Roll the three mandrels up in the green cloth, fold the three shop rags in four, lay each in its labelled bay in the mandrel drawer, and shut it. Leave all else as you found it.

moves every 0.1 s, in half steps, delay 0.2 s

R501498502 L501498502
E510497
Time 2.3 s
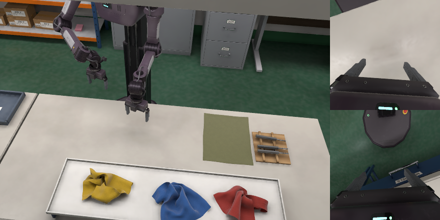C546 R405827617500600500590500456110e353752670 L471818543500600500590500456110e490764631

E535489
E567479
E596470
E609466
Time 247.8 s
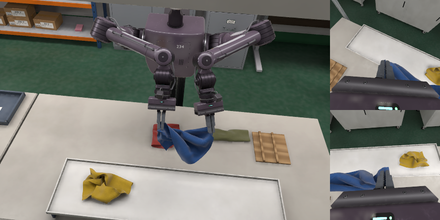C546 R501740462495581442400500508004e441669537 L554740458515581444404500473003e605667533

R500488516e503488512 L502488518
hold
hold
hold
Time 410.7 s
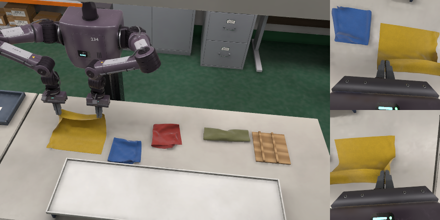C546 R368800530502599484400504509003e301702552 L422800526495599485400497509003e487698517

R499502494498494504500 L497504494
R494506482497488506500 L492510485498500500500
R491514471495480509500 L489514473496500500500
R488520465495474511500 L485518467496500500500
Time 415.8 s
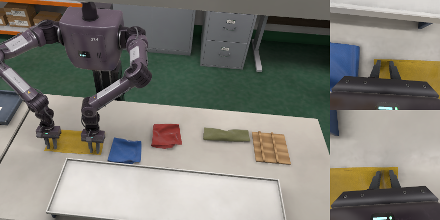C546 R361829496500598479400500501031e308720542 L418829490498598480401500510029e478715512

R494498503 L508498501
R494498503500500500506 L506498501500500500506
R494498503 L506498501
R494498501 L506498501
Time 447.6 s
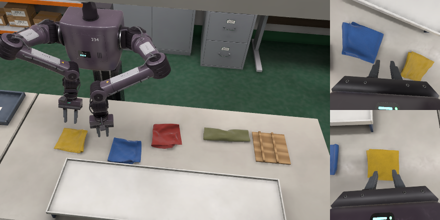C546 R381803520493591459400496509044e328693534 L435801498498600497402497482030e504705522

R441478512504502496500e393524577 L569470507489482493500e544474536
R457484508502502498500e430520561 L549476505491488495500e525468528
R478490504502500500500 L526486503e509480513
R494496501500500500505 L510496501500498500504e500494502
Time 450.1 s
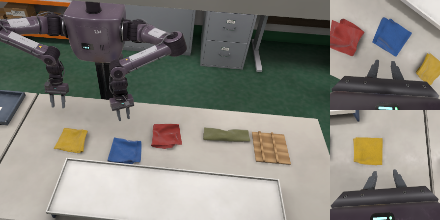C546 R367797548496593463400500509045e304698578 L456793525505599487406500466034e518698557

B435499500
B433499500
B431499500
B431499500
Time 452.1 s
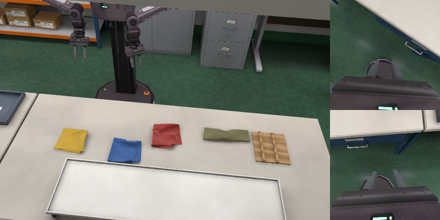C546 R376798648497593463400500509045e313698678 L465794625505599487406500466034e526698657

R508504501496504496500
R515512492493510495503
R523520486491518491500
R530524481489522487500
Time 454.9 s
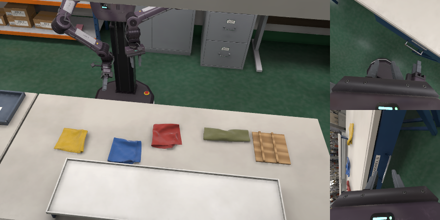C546 R414839616495560420475577559039e360742654 L465793625505599487406500466034e526698657

R523534473488516479500
R521532474488516479500
R516526480490514483500
R511518487493510489500
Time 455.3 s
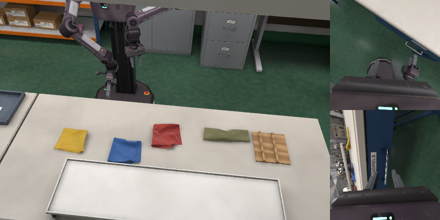C546 R420848609492552415498585552039e369750657 L465793625505599487406500466034e526698657

hold
R500500500500500498500
hold
hold
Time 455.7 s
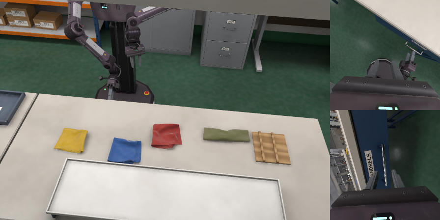C546 R422851606491550414505587549039e372753658 L465793625505599487406500466034e526698657

hold
hold
hold
R496498502
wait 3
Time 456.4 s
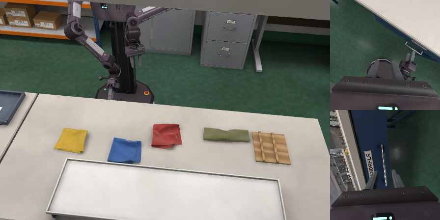C546 R422851607491550414505587550039e371753658 L465793625505599487406500466034e526698657

R498502496500500500503
R497506488500500500497
R496510480
R495514472500500500496
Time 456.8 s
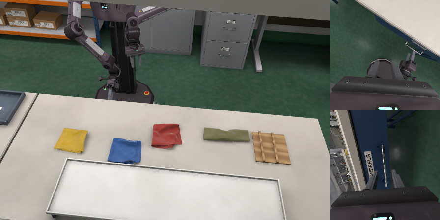C546 R421852604491550414505587550039e372753658 L465793625505599487406500466034e526698657

R495516470
R495514472
R496510480
R497508486
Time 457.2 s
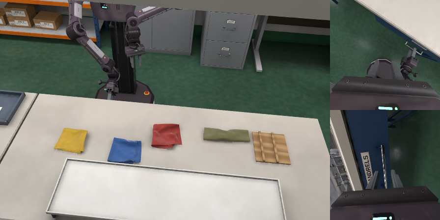C546 R420856598491550414505587550035e375755659 L465793625505599487406500466034e526698657

hold
R498498500498500498503
hold
R498498502500500500465
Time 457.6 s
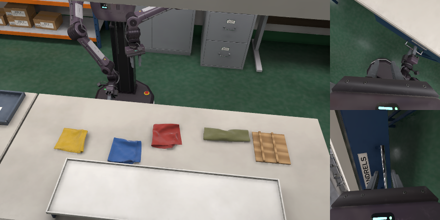C546 R420857597492550414505587549035e376756660 L465793625505599487406500466034e526698657

hold
hold
hold
hold
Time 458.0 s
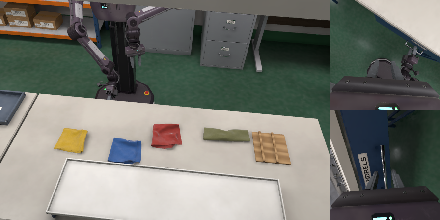C546 R420857597491550414505587550029e376755660 L465793625505599487406500466034e526698657

hold
hold
hold
hold
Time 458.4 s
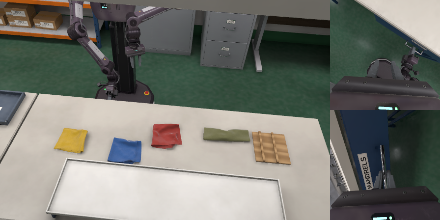C546 R420857597491550414505587550010e376756660 L465793625505599487406500466034e526698657

hold
R499498510
R500498522
R502498540
R504498556
R504498560
R504498554
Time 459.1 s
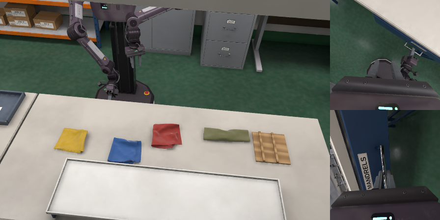C546 R421857603491550414505587549010e374756660 L465793625505599487406500466034e526698657

R501498550
R501500552
R499500552
R500498554
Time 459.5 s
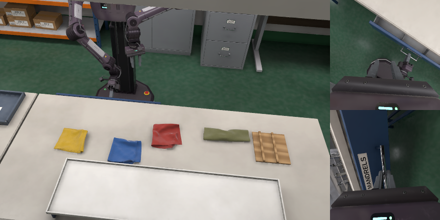C546 R422857614491550414505587550010e373757661 L465793625505599487406500466034e526698657

R500498554
R501496552
R501498552
R501498552
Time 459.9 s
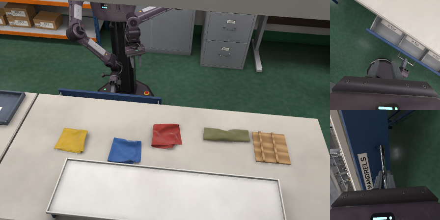C546 R423857624492550414505587550010e372760662 L465793625505599487406500466034e526698657

R501500552
R501500552
R502500556
R502500556
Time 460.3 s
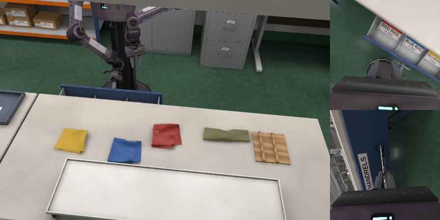C546 R425857636491550414505587549010e372763664 L465793625505599487406500466034e526698657

R502498554
R499498550
R498498542
R497500532
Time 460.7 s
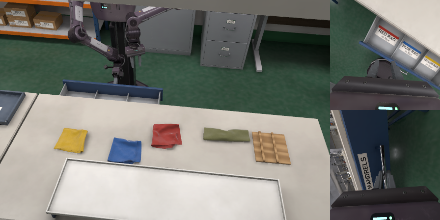C546 R426857646491550414505587549010e373766667 L465793625505599487406500466034e526698657

R494500519
hold
hold
hold
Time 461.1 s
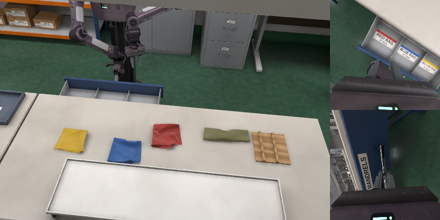C546 R426857651492550414505587550010e374767668 L465793625505599487406500466034e526698657

R496500517502500500500
R497500532504500500500
R496500543504500500500
R496500541504500500500
R496500539506500499500
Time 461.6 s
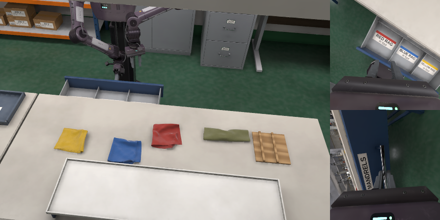C546 R427857656492551415505586551010e374768669 L465793625505599487406500466034e526698657

R496500537
R496498537504502502500
R498498534506502501500
R496498524
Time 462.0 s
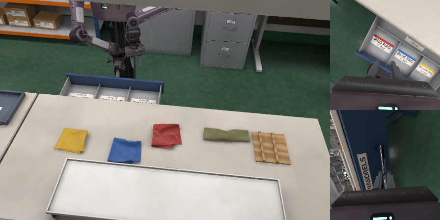C546 R427857663492554416506584554010e373771671 L465793625505599487406500466034e526698657

R495498511500500500500
hold
hold
R496500519502500500500
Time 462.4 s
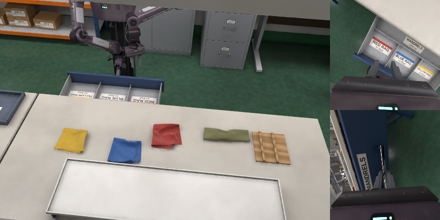C546 R428857666492556417506583556010e373771672 L465793625505599487406500466034e526698657

R497502532506500499500
R498502542508500499500
R498502538506500499500
R496502524504500500500
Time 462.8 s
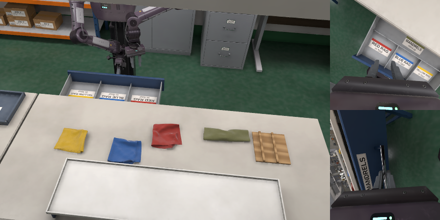C546 R428857672492559419506581558010e373773673 L465793625505599487406500466034e526698657

hold
hold
R495500511
R496500517504500502500
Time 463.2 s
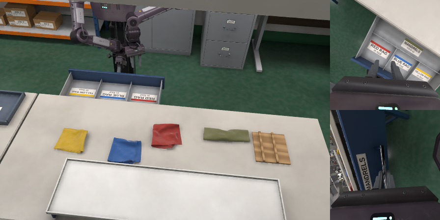C546 R428857673493559420506580559010e373773674 L465793625505599487406500466034e526698657

R496500521
R496500521504500500500
R496500521504500500500
R496500519504502502500
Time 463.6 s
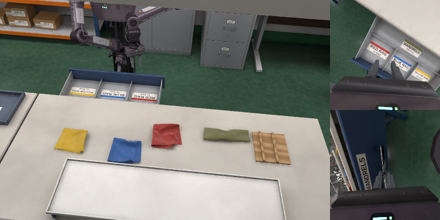C546 R429857677493562421506579561010e373774675 L465793625505599487406500466034e526698657

R495500513
hold
R494500505500500500500
hold
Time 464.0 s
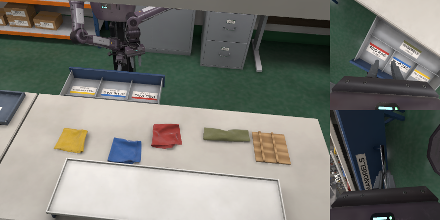C546 R429857678492563422507578562010e372775676 L465793625505599487406500466034e526698657

hold
R495500513502500500500
R498502520504500500500
R496502524506500499500
R496502522506500499500
R495502515
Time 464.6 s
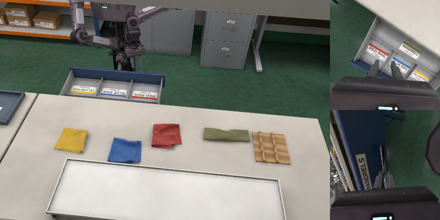C546 R429857681493565424507576564010e372776676 L465793625505599487406500466034e526698657

hold
hold
R495502513504500502500
R496502519
R496504522506500499500
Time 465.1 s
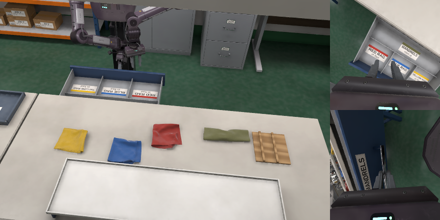C546 R429857682493565424507576565010e372776677 L465793625505599487406500466034e526698657

R496504522
hold
R496504521504500500500
hold
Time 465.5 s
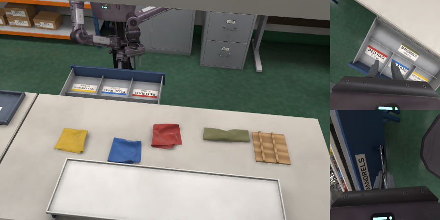C546 R430857684493566426507575566010e372777678 L465793625505599487406500466034e526698657

hold
R495504511 L494500503498496502503
R494504505504500500522 L490502501498492504497
R494504503 L484504502499486508500
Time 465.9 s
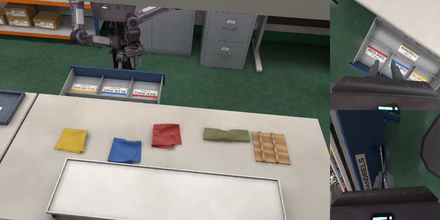C546 R430857684493567426507574566010e372777678 L465794625504599487406499465034e526699657

R494502505 L480506500497482510492
R497488514504500500500 L480508498495482511500
R499470526508500499500 L482508498497482512500
R489454533512500499500 L482506498497482512500
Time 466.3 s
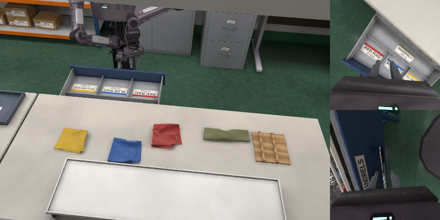C546 R429856686493568427507573568032e370777678 L461795625499599485412492454029e527701657

R477446533516498496500 L482506498497482510496
R456448521519496494500 L480506500497482510500
R436452507523496494497 L480506498495482513500
R427452497525496493507 L480506498495482513500
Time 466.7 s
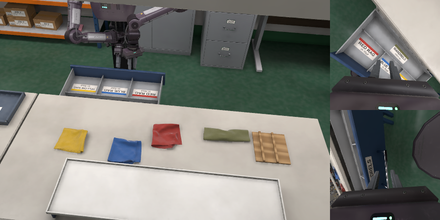C546 R422844692497578438508562578032e358775677 L457797624492598482421482441025e528703657

R427454497527496491505 L480506500497482510495
R428454499527496491500 L480506500497482512500
R432458499523496492500 L484506500497482510500
R460472500514498495500e424448528 L490502503499488506500
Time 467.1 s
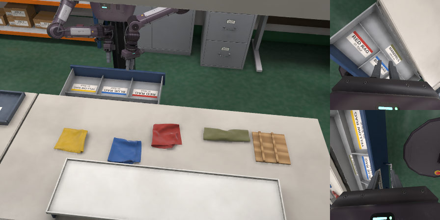C546 R408835691503589454508546588029e330762677 L454799623486597479431475432020e530706657

Re477478508
Re499490492 L502500502
Re505490487
Re505490487
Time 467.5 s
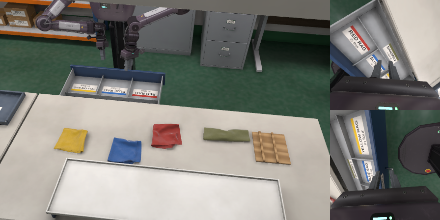C546 R403832691506591459508540591027e322754679 L452799623485596477435473429020e530707657

R494498501500500500503 L498498502498500500503
R485492493504498498500 L494502503498496502500
R477484488508498495500 L490502503499492506500
R479480488510498495500 L490502501499492506500
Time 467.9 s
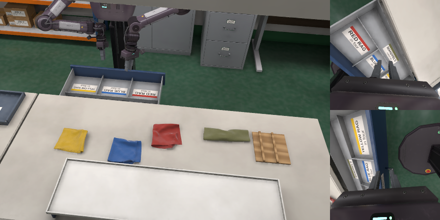C546 R401831690507592461508538592030e319752680 L452800623484596476437472427020e530707657

R478480486508498495491 L492502501498492504496
R480486486504498496500e449512632 L492502503498492504500
R486492483502500498500e473516611 L494502501498494504500e498498498
R490494483500500498500e491518587 L498500500498496502500
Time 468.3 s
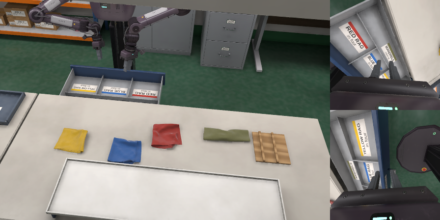C546 R397827686510594467508532594021e305752705 L450801623482595475443469424018e530709657

R492492481500500498500e500520578 L498500498498496502500
R492494483500498498500e510526573 L496502500500496502500
R492492485500498498500e517526563 L496500500500496502500
R492492485500500498500e521530552 L496500502498496502500
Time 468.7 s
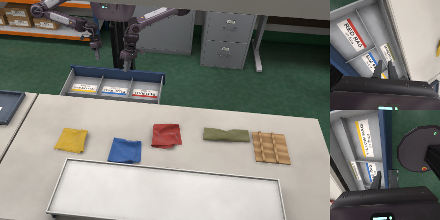C546 R395826683512594467508532594021e304757723 L449801622481595473445467423016e530708657

R490492483e526532542 L496500502498496504500
R490492479502500498497e536540535 L496502502498496504503
R487490471e549554527 L494502499498492504500
R480488464504500498507e546552497 L492504499499490506500
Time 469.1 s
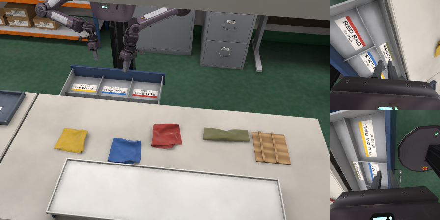C546 R393824678514594468508531595021e310763733 L448801622480594472449465421016e530709657

R478488462504500498500e524532463 L490504499499490506495
R479482452504498496504e499504434 L490504497499488506493
R479474436503498494500e479480416 L486504497497484510500
R486468425497498494504e477466412 L484504498497482512490
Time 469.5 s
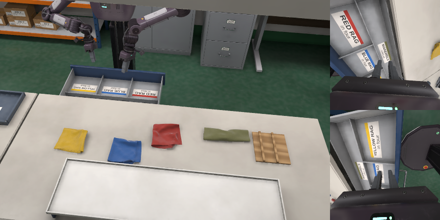C546 R389820667517594471508528596018e314769727 L446803621478592469459462417019e529710656

R502468421490498497500e484468419 L484506500497482512493
R514468418486498499490e492472426 L486508501495482511500
R517468414484500500500e499470430 L484506500495482511500
R517468414484500500500e504478439 L482506500497482512500
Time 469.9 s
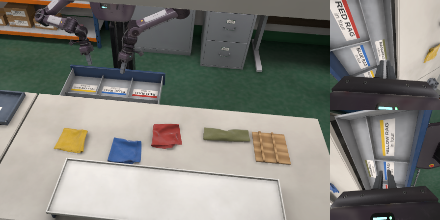C546 R389814652519592466508533594006e311763709 L443804621475590464472457414008e529713656

R518468418484498498500e511494453 L484504498497482512500
R517470428484498498500 L486504499497484510497
R510476445488500499500 L488504501497488508500
R506484465492500501500 L492500501498492504500
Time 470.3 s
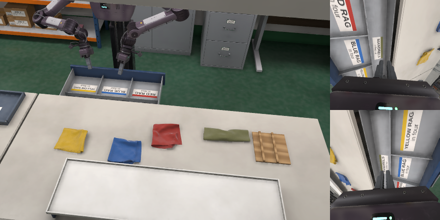C546 R392808633520587455507544589006e313760698 L439806620472587458488454412010e528716655

R503494488496500500500
hold
hold
hold
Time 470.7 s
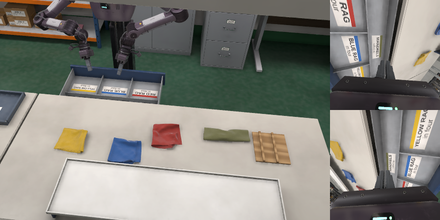C546 R393806628520586452507547588006e314761696 L438806620472586457492453412004e527717654

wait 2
R500498502
B501500500
B505497500
L500500502 B513492500
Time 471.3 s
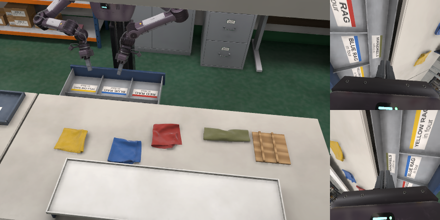C546 R393806628520586452507547588006e314761696 L438806620472586457492453412004e527717654

B523486500
L496502496500500500500 B532481500
B539477500
B544474500
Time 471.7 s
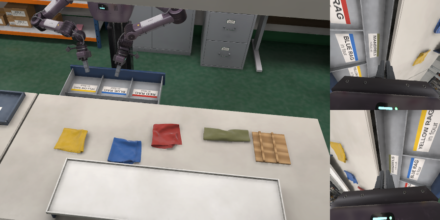C546 R385806618520586452507547588006e308761687 L430806609472586457492453412004e521717646

B546472500
B546472500
B545473500
B543475500
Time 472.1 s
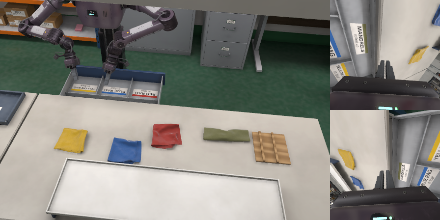C546 R373806601520586452507547588006e294761669 L418806592472586457492453412004e507717627

B537478500
B530482500
B522487500
B513493500
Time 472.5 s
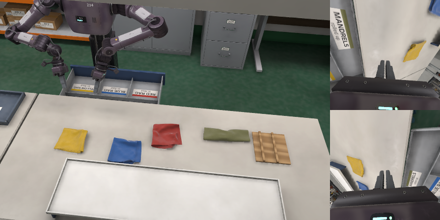C546 R360806584520586453507547588006e282761653 L405806575472586457492453412004e496717612

hold
hold
hold
hold
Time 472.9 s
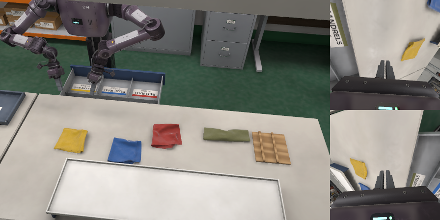C546 R359806583520586452507547588006e280761650 L404806574472586457492453412004e494717609

hold
hold
hold
hold
